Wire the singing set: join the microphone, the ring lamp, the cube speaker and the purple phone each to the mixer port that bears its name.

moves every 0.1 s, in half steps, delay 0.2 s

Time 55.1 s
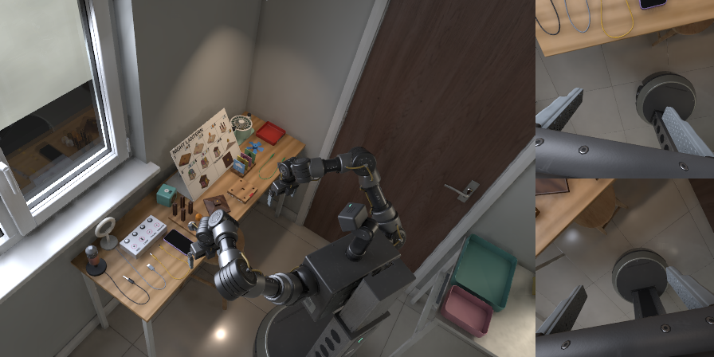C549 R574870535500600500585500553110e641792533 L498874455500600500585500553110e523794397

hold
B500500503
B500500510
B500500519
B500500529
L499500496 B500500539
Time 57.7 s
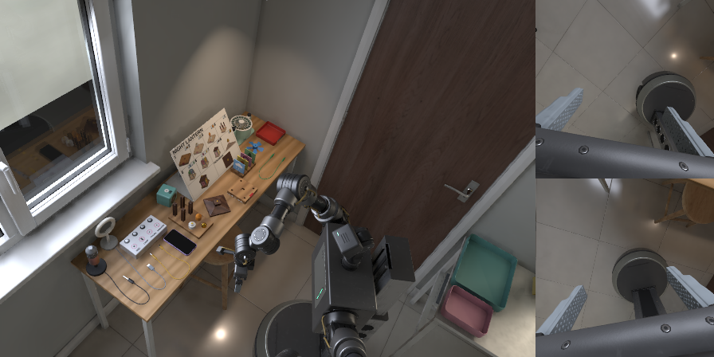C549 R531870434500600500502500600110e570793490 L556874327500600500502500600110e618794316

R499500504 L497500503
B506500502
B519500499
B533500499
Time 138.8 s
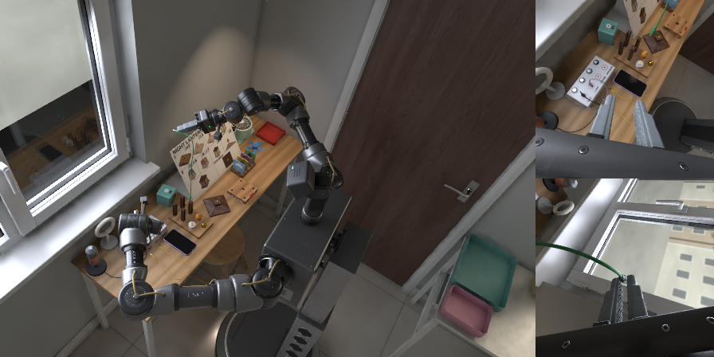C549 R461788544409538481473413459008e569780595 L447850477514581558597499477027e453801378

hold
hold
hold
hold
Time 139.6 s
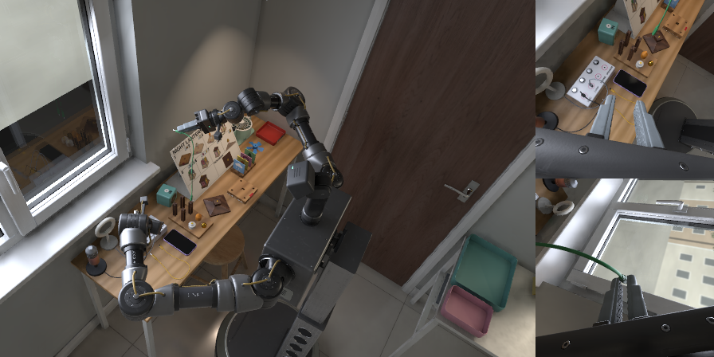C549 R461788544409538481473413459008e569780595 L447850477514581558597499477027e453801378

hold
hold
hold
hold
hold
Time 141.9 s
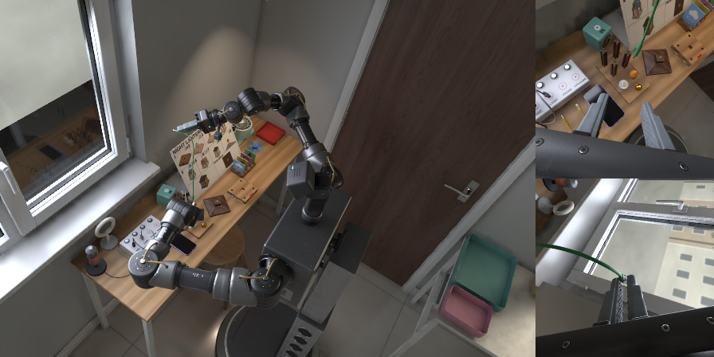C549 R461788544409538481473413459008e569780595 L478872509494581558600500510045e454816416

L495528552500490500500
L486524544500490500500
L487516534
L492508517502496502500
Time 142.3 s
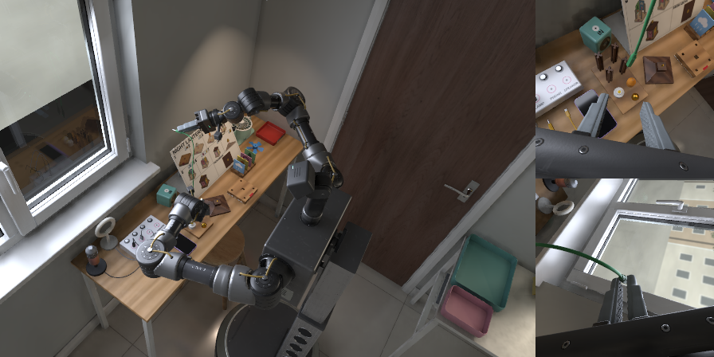C549 R461788544409538481473413459008e569780595 L480878519490581557598499518045e458820426

hold
hold
hold
L500500500
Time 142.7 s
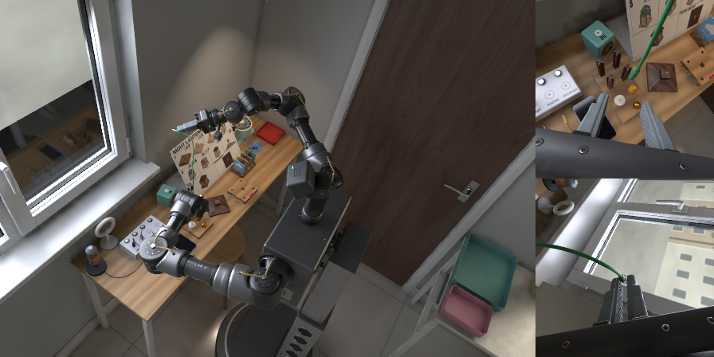C549 R461788544409538481473413459008e569780595 L478879522488581558598500521045e458821427

L499500504500500500497
L500500508500500500507
L501500515500500500504
L498500520
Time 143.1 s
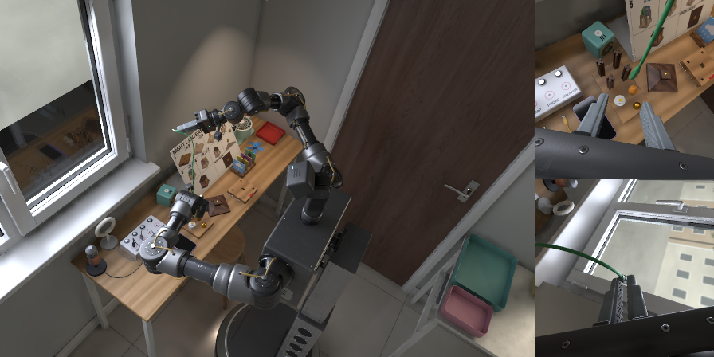C549 R461788544409538481473413459008e569780595 L478880522488581558598500521042e459821428

L497500524498500502504
L496500526
L498500526500500502497
L497500524500500502500
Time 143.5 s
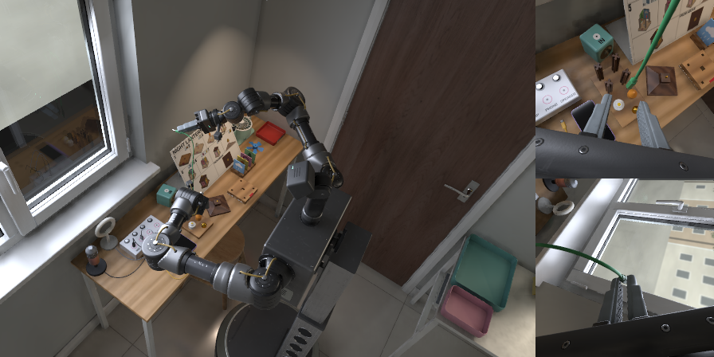C549 R461788544409538481473413459008e569780595 L478880527487581557598501521036e460820432

L497500524500500502496
L497498522500500502500
L498500518500500502497
L499500514
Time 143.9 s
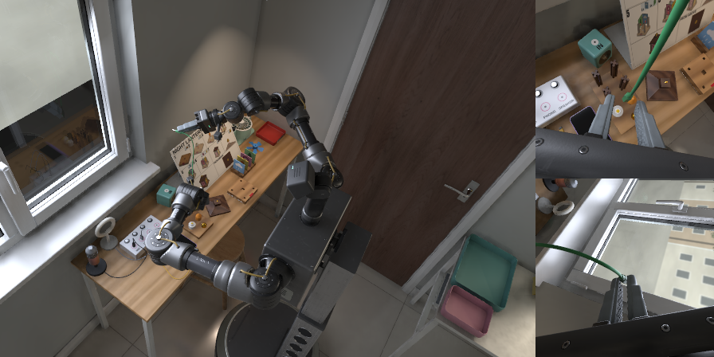C549 R461788544409538481473413459008e569780595 L477880532486581557598502521029e462820436

L498500508
hold
hold
hold
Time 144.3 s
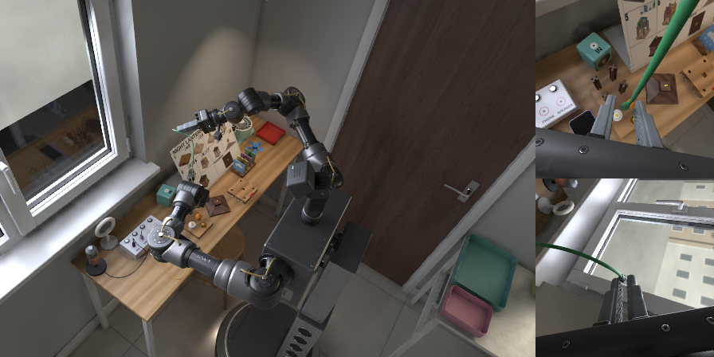C549 R461788544409538481473413459008e569780595 L477880534486581556598503521026e463820438

L500500500500500500491
hold
hold
hold
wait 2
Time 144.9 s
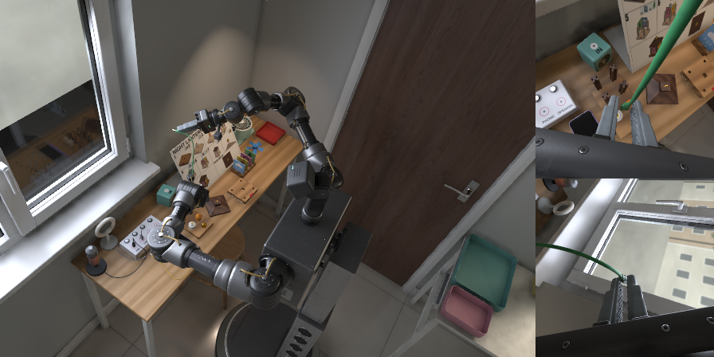C549 R461788544409538481473413459008e569780595 L477880534486581556598503521017e463820438

L502500500500500500492
hold
hold
hold
L500498500500500500495
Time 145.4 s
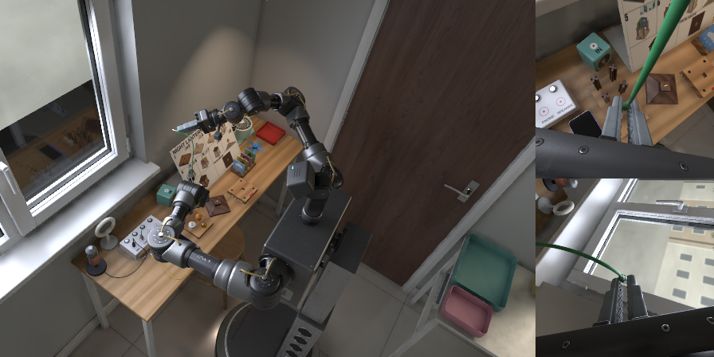C549 R461788544409538481473413459008e569780595 L477880534486581556598503521009e463820438

L500498500500500500495
hold
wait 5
R502504502498504502500 L497502497
R503510507494506501500 L493502494
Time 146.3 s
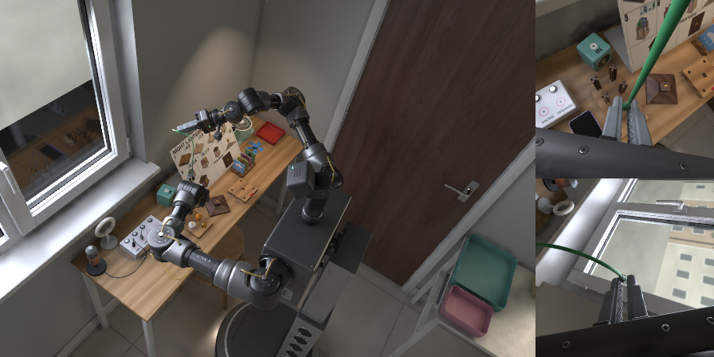C549 R461788544409538481473413459008e569780595 L477880534486581556598503520009e463820438

R504516511492508500500 L489502494
R507520516490510500500 L486502491e492496488
R508526520487514501500e514514509 L482504490
R509532524483518502500 L478504487
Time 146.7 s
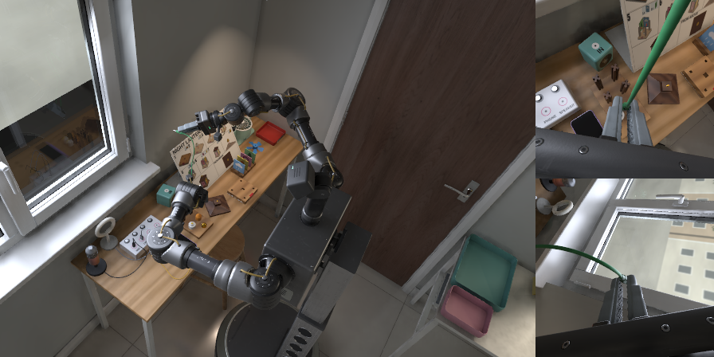C549 R461791546408536484471411465008e570783596 L475880533486581556598503520009e462820437

R511538527481522502500 L474504486502500498500
R510544529479524502500 L471506482
R510544531479524502500 L469506481
R508544530477524501500 L469506483
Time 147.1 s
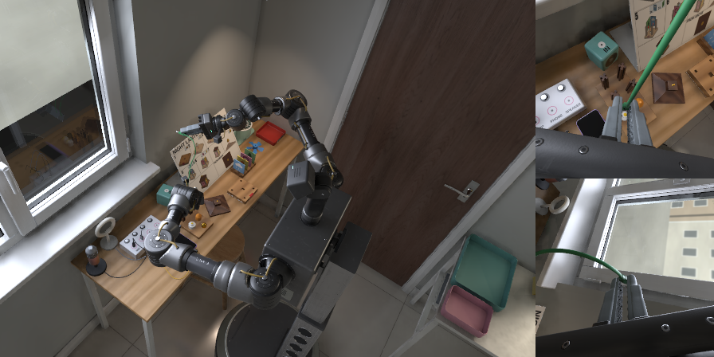C549 R463799551406534493468407481008e573787598 L470881530486581557598502521009e460820432

R507544532477526501500 L469506483
R508544530477526501500 L471506483502500500500
R506544528479524502500 L471506482
R505544526477524503500 L469506481
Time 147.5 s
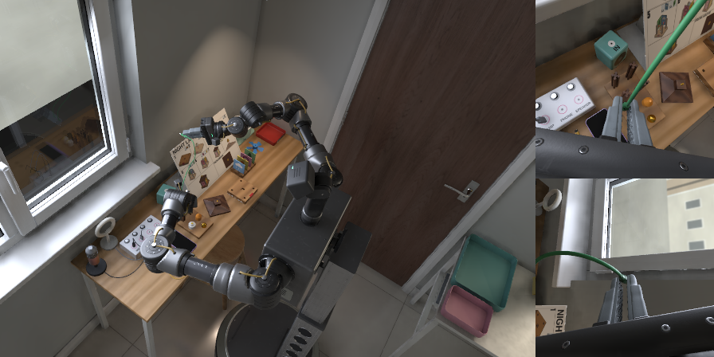C549 R465807557405532503468405501008e574793600 L464882527486581557598502520009e458821427

R503544523477526503500 L469504483
R503546525477526501500 L469506483500500498500
R501544523479524502500e488512497 L471506483
R502542521479524502500 L469506481e493498476
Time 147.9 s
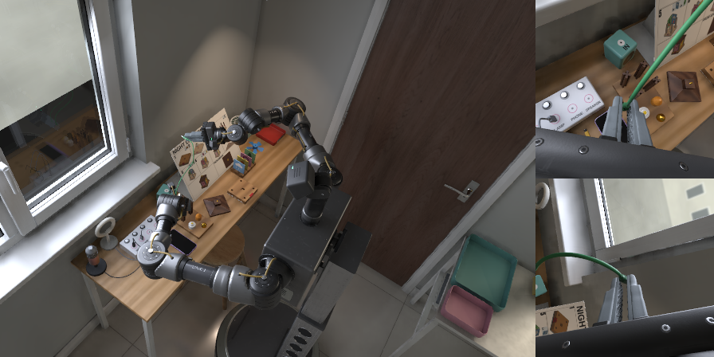C549 R466816562407532515471407521008e574799600 L458884523487581558598501520009e457822422

R500542520477526501500 L471504482502500500500
R500542520477526501500 L469504483
R500546518477526501500 L469508481
R499542516477524501500 L469506483
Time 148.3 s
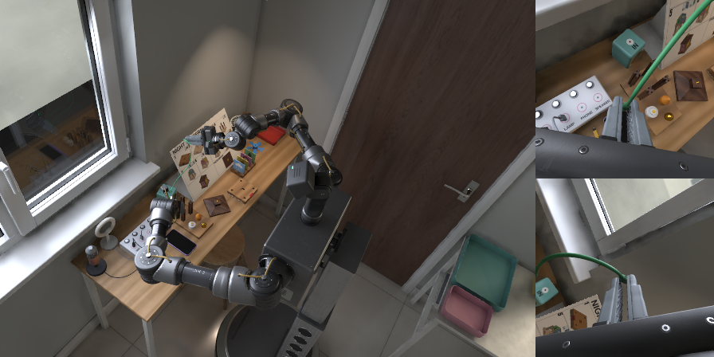C549 R466825567410534525477411540008e571801599 L452885520487580558598501520009e456822418

R497542516477526503500 L473504484500500498500
R495542513479526502500 L477504485
R496542511479526502500 L480504488
R494540511477524501500 L484502490502500500500
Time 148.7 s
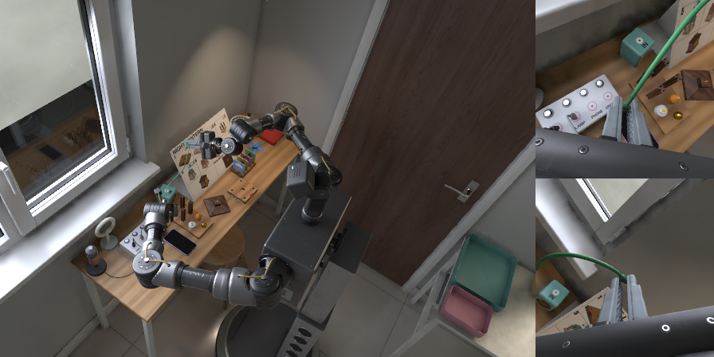C549 R465834570414538535487418556008e565804597 L447886517488580559598500520009e455823414

R494540509477524501500 L487502493
R494540509477526501500 L493502494
R492538507477526501500e456508474 L497500497
R490540506477526501500e458498475
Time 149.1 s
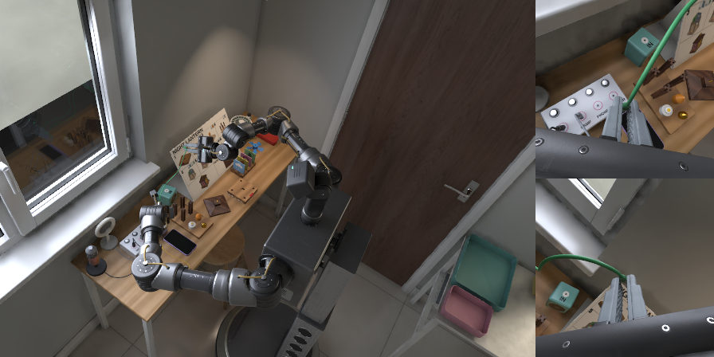C549 R464842572421544543500430571008e558807593 L444887515488580559598500520009e455823412

R489540506477526501500e460490475
R489540506477526501500e461486473
R489540504477524501500e465484474
R487540501477524501500e463486474
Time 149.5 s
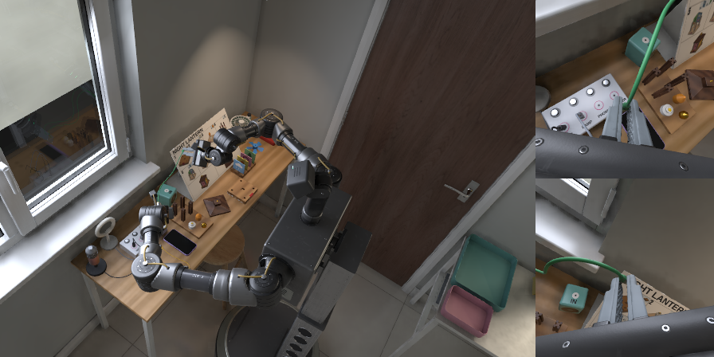C549 R462849573428549549512440579008e550806587 L444886515488580559598500520009e455823412

R485536501477524501500e465486474
R484536501477526503500e466488470
R484538499477526503500
R484538499479524502500
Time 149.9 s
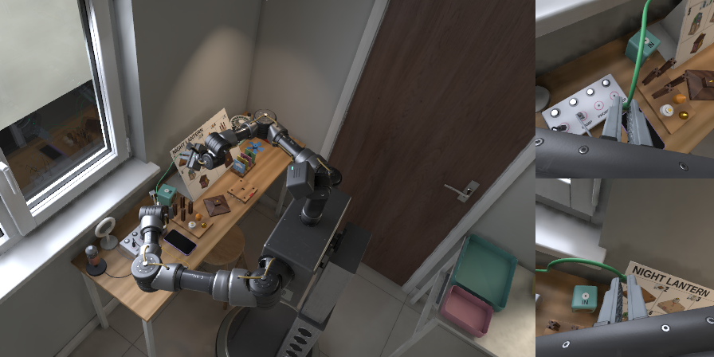C549 R459857573436556552527453584008e543804582 L444886515488580559598500520009e455823412

R482538496477524501500
R482538496477524501500
R481536494477524501500
R479536493477524501500
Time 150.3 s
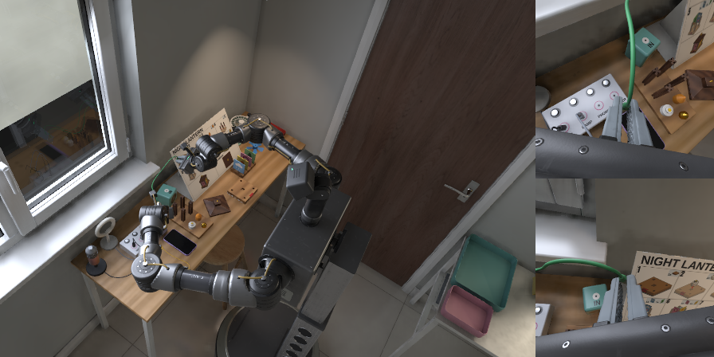C549 R455865573444564553542467584008e538808577 L444886515488580559598500520009e455823412

R477536491477524503500
R475534491479526504500
R476536489479524504500
R474534486477524501500 L500500500
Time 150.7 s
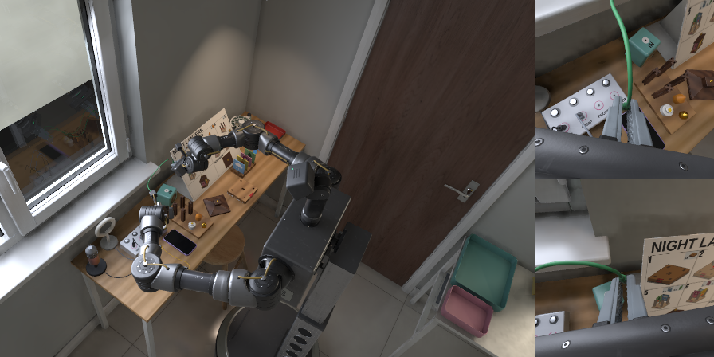C549 R451872572452571551557481580008e533812571 L444886515488580559598500520009e455824412

R476532487479522502500
R478526487481520502500
R482522490485516503500
R486518491487512501500
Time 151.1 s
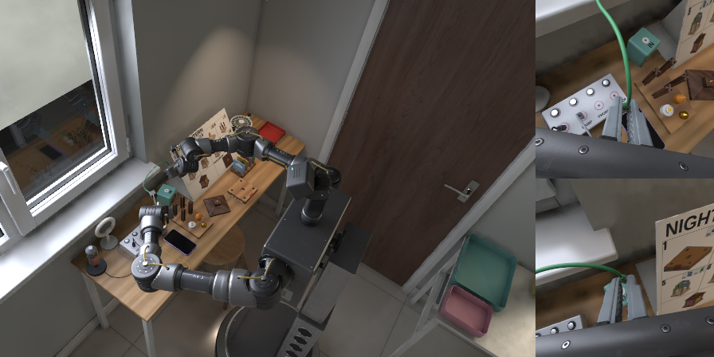C549 R446879569459578548569492572008e528815563 L444886515488580559598500520009e455824412

R489514494492510500500
R491508494494508501500
R495504497
hold
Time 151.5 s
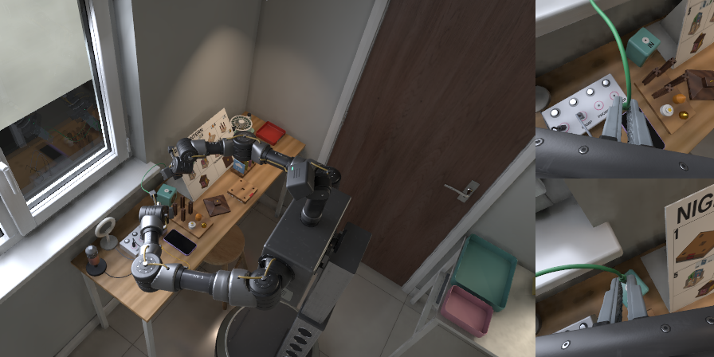C549 R443882567462581545575498567008e525817559 L444886515488580559598500520009e455824412

hold
hold
R500508500
R500520500e500504500
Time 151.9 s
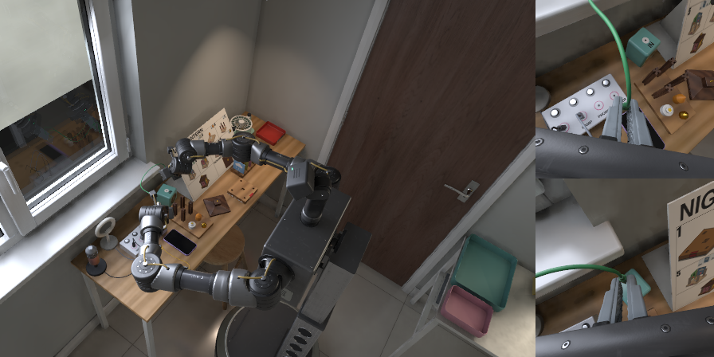C549 R443882567462581545575498566008e525817559 L444886515488580559598500520009e455824412

R502534498
R502540500
R500546498
R500546500
